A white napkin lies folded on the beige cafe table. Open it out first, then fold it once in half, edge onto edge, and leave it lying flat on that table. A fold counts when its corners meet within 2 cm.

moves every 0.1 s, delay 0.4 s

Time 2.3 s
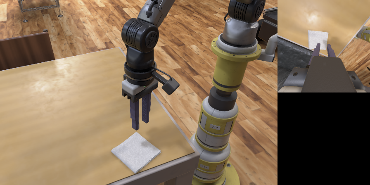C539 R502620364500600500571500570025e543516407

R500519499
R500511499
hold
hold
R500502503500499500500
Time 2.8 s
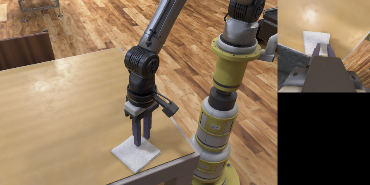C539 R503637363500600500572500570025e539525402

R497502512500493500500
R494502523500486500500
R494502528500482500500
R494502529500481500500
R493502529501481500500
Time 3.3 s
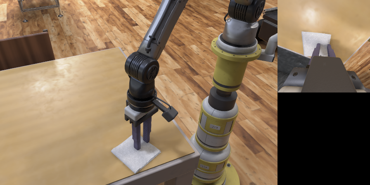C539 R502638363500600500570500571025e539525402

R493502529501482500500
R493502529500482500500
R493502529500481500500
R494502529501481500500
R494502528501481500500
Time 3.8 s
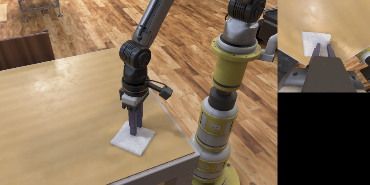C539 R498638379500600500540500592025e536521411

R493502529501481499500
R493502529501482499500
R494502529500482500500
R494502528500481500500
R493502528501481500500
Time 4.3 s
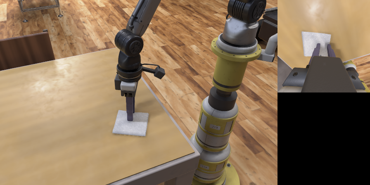C539 R494638394500600500506500600025e533519419

R494502528501482500500
R495502526500484500500
R496503522500486500500
R498503513501492500500
R500503505501497499500
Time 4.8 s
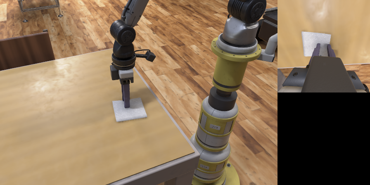C539 R489638409500600500472500596025e530517428

hold
hold
R501503501500500500490
R501503501500500500490
R501503501500500500492
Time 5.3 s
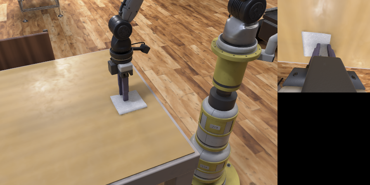C539 R488638414500600500459500591025e529517431

hold
R502503500500500499497
hold
R502503500500500499505
hold
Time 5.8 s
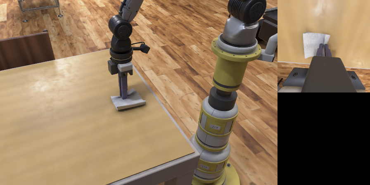C539 R488638415499600500459500591007e529517431

hold
hold
hold
R502503501500500500495
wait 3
R502503500
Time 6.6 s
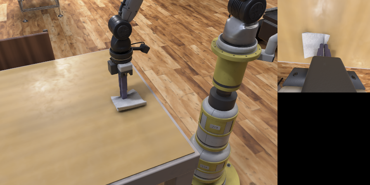C539 R488638414500600500459500591003e529517431

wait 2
R504489494506500501500
R507475487511500504500
R508470481512500506500
R510474478512500505500
R511479475513500505500
R512485472512500505500
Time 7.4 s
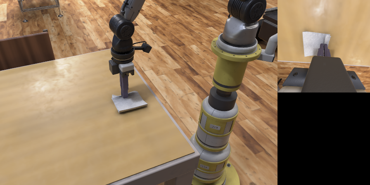C539 R489633412496600508460491591002e533514427

R513493469512500505500
R514500469512500505500
R514507470512500505500
R512513471512500505500
R511518474511500505500
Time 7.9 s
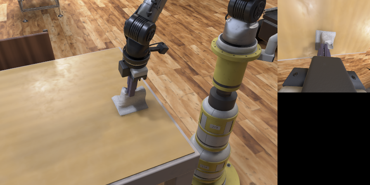C539 R496623397486594531462466586002e543513413

R510521478510500505500
R508520483509500504500
R505516488507500503500
R502509494
R500503498501500500500
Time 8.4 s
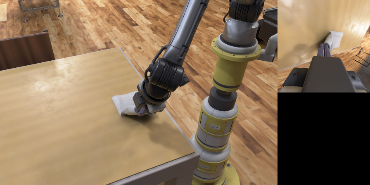C539 R503630382477583551466444576002e547528394

R500500500
hold
hold
hold
R500500500500500500523
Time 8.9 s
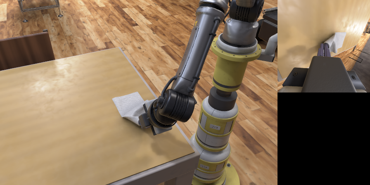C539 R504635379475579556468439572002e548535388

hold
hold
hold
R501498499
R505486496499496498500
R510473494497490495500
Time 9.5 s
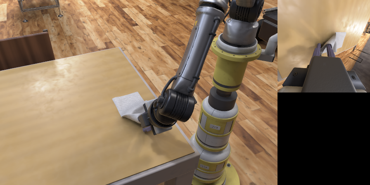C539 R504635379475579556468439572025e548535388

R510474500494481491500
R508483509492473486500
R507488515491470484500
R508491517490470484500
R508495518490469484500
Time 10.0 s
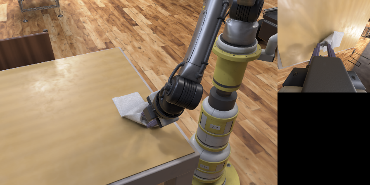C539 R507626378473583548452445568025e552524393

R508498518490469484500
R507500516491471485500
R507502515492473486500
R506504513493475488500
R505503510494479490500
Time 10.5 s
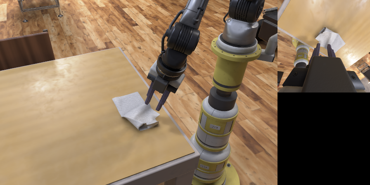C539 R512622387482597517409477533025e554507413

R504502507496485493500
R502501505
R501501503500498499500
R500501501
hold
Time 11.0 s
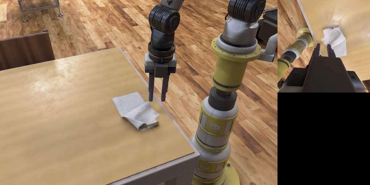C539 R514623393498600501400498497025e551504422

hold
hold
R500515499500502502500
R500529498500504504500
R501530498500503504500
R500524498
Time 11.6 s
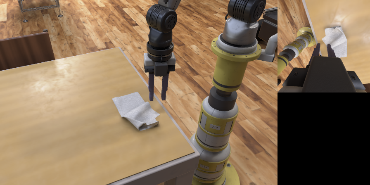C539 R515624394500600500400500493025e550504423

R500517499500501501500
R500513500
hold
R500503500
hold
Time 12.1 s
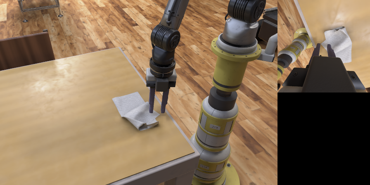C539 R515637393495600500400495498025e545511417

hold
R501503501500500500482
hold
hold
hold
hold
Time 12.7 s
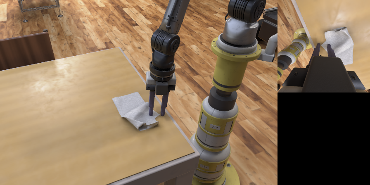C539 R515638393495600500400495498025e545512416

hold
hold
hold
R501503501500500499495
hold
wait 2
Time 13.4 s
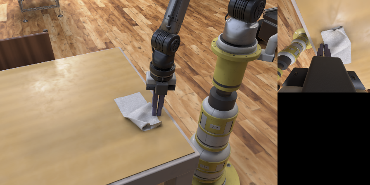C539 R514638393494600500400494498004e545512416

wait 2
R497490498
R493480495
R493482495
R498492498
R499498499
hold
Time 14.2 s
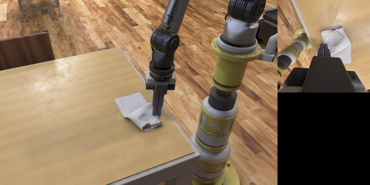C539 R513635392495600499400495498002e546510418

hold
hold
R494491490502500498500
R488482481503500496500
R485481478503500494500
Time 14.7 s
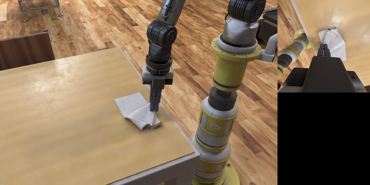C539 R512632391495600500400495498002e546509418

R483484478503500494500
R480487477503500494500
R478490477502500495500
R476495479502497494500
R474500480501493494500
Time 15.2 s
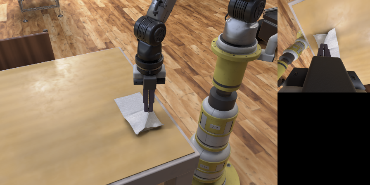C539 R506624382503600504400503498002e543511414

R474505482500490493500
R474508483500487493500
R474513484499485493500
R474516486499484493500
R476519489499485493500
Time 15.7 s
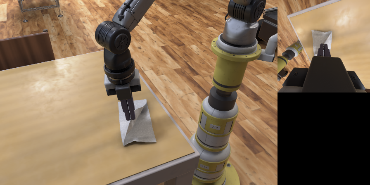C539 R492622370514599509402515489002e532525406

R479520492499486494500
R485519495499488495500
R491516496499491496500
R495510498500495498500
R498505500
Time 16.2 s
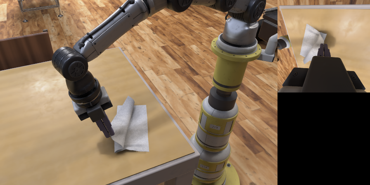C539 R480630364524596513411527464002e521548400

hold
hold
R500494499498499502500
R500489500497499504500
R500485500497499505500
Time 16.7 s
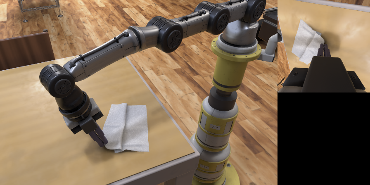C539 R477636363527595515417531454002e517573398

R501486501497498505500
R502480500496498507500
R502475500495498508500
R502473500495497509500
R503474501495497509500
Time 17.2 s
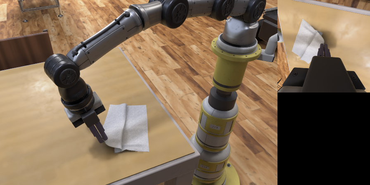C539 R477631363521597512416524452002e519557399

R503477501495498508500
R502483500496498507500
R501490500
R500495500
hold
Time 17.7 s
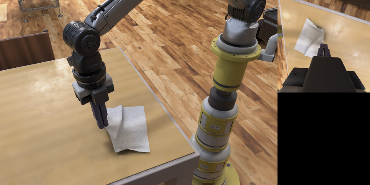C539 R478617363504600502416504446002e529529405

hold
hold
R490506497500498500500
R480512495500496500500
R477517494500496499500
R478518493500496500500
